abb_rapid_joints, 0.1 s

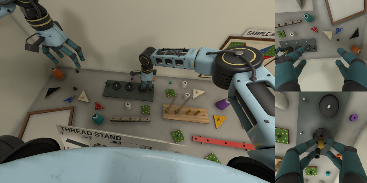R joints 88 6 -114 67 97 -67 48, 512 -9 64, 0 0 -100, 98 21 0, 27, tips 19 -22 130, 19 21 131, -19 21 131, -19 -22 131. L joints 122 69 -107 108 -76 98 121, 434 317 312, 0 -1 -100, 13 99 -1, 80, tips 18 48 131, 19 -48 131, -19 -49 131, -19 48 131. Torso joints 737. Base. Head 5 59. Camera 122 8 621, 51 4 -86, 9 -100 0
T_ROB_R: MoveAbsJ [87.5,6.0,-113.9,67.1,97.2,-66.8,48.3], vmax, fine, tool0;
T_ROB_R: g_MoveTo 26.6;
T_ROB_R: Set_thumb [18.6,-21.5,130.5];
T_ROB_R: Set_index [18.6,21.3,130.6];
T_ROB_R: Set_middle [-18.6,21.5,130.8];
T_ROB_R: Set_ring [-18.6,-21.9,130.8];
T_ROB_L: MoveAbsJ [121.5,69.2,-107.0,108.5,-75.6,98.1,121.5], vmax, fine, tool0;
T_ROB_L: g_MoveTo 80.4;
T_ROB_L: Set_thumb [18.1,48.2,130.8];
T_ROB_L: Set_index [18.6,-48.4,130.9];
T_ROB_L: Set_middle [-18.6,-48.5,131.0];
T_ROB_L: Set_ring [-18.6,48.4,131.2];
Set_torso [737.1];
Set_base [0.0,0.0,0.0];
Set_head [4.9,58.9];

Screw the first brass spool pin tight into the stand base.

T_ROB_R: MoveAbsJ [86.3,4.6,-112.5,63.5,96.8,-67.9,20.0], vmax, fine, tool0;
T_ROB_R: g_MoveTo 26.7;
T_ROB_R: Set_thumb [18.6,-21.6,130.4];
T_ROB_R: Set_index [18.6,20.7,130.4];
T_ROB_R: Set_middle [-18.6,21.6,130.7];
T_ROB_R: Set_ring [-18.6,-21.4,130.8];
T_ROB_L: g_MoveTo 81.0;
T_ROB_L: Set_thumb [18.2,48.4,130.8];
T_ROB_L: Set_middle [-18.6,-48.5,130.9];
T_ROB_L: Set_ring [-18.6,48.4,131.1];
Set_base [-0.1,0.0,0.0];
